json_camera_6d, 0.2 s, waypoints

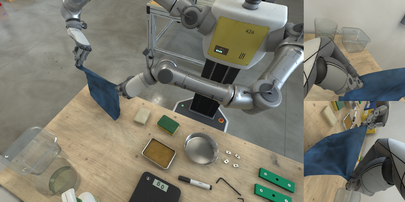R -340 -172 778, -39 87 31, 81 48 -34, 0, tips 17 43 135, 18 54 135, 7 48 68, -11 47 60. L -142 -57 722, -62 2 78, 57 -68 47, 0, tips 17 -44 135, 18 -57 136, 7 -49 67, -11 -47 60. Camera 759, 1 -60 -80
{"right": {"position": [-0.340, -0.172, 0.778], "rotation": [0.448, -0.113, 0.887, 0.805, 0.482, -0.345], "gripper": 0.000, "thumb": [0.017, 0.043, 0.135], "index": [0.018, 0.054, 0.135], "middle": [0.007, 0.048, 0.068], "ring": [-0.011, 0.047, 0.060]}, "left": {"position": [-0.142, -0.057, 0.722], "rotation": [-0.540, -0.732, -0.415, 0.565, -0.681, 0.466], "gripper": 0.000, "thumb": [0.017, -0.044, 0.135], "index": [0.018, -0.057, 0.136], "middle": [0.007, -0.049, 0.067], "ring": [-0.011, -0.047, 0.060]}}

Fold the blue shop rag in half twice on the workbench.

{"right": {"position": [-0.341, -0.172, 0.778], "rotation": [0.448, -0.113, 0.887, 0.805, 0.482, -0.345], "gripper": 0.000, "thumb": [0.022, 0.081, 0.117], "index": [0.025, 0.020, 0.116], "middle": [0.007, 0.048, 0.068], "ring": [-0.011, 0.046, 0.061]}, "left": {"position": [-0.142, -0.057, 0.722], "rotation": [-0.540, -0.732, -0.415, 0.565, -0.681, 0.466], "gripper": 0.000, "thumb": [0.022, -0.081, 0.116], "index": [0.025, -0.021, 0.117], "middle": [0.007, -0.048, 0.068], "ring": [-0.011, -0.047, 0.060]}}
